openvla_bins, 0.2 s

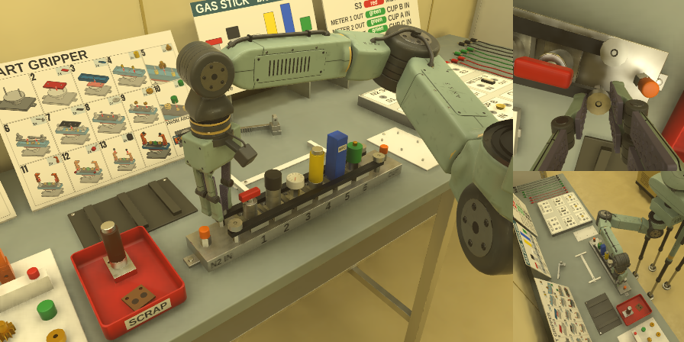R -66 58 739, 3 84 55, -64 44 -63, 22. Base. Camera 526, -4 -84 -55

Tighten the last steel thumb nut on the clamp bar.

128 128 128 131 204 178 27 128 128 128
